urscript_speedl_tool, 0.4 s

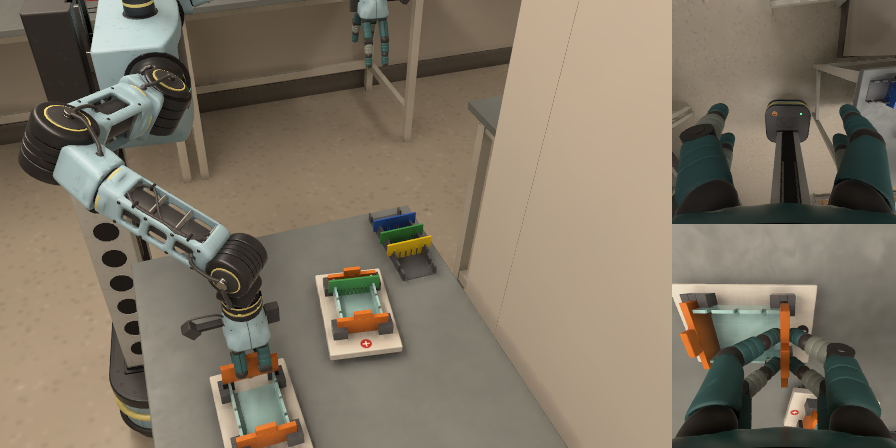R -135 835 630, 0 100 0, -33 0 94, 2, tips 19 -8 131, 19 10 131, -19 10 131, -19 -9 131. L 79 649 1379, 0 100 0, 22 0 -98, 112, tips 19 66 131, 19 -66 131, -19 -66 131, -19 66 131. Base. Camera 921, 0 65 76, 100 0 0

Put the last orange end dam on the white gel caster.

speedl(in_tool([0.000, -0.002, 0.006, 0.00, 0.00, 0.00]), a=5) # right
rq_move(255) # right
set_thumb([0.000, 0.000, 0.000]) # right
set_index([0.000, 0.000, 0.000]) # right
set_middle([0.000, 0.000, -0.003]) # right
set_ring([0.000, 0.000, 0.000]) # right
speedl(in_tool([0.000, 0.000, 0.000, 0.00, 0.00, 0.00]), a=5) # left
rq_move(0) # left
set_thumb([0.000, 0.000, 0.000]) # left
set_index([0.000, 0.000, 0.000]) # left
set_middle([0.000, 0.000, 0.000]) # left
set_ring([0.000, 0.000, 0.000]) # left
set_base([0.000, 0.000, 0.000])
